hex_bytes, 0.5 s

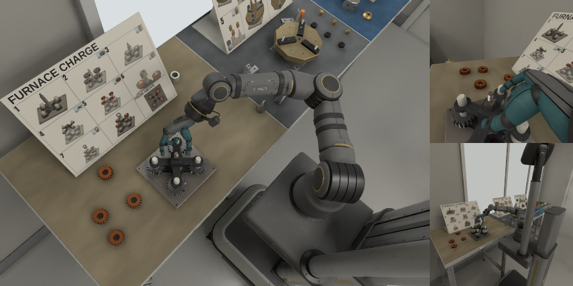R -30 797 320, 2 79 -62, -100 -2 -5, 38, tips 12 4 105, 13 74 106, 6 36 62. Base. Camera 912, 9 91 40, 99 -10 0

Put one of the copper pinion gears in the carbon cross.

9C9C328B06E674E9BD883800800800800800800800800800800800800
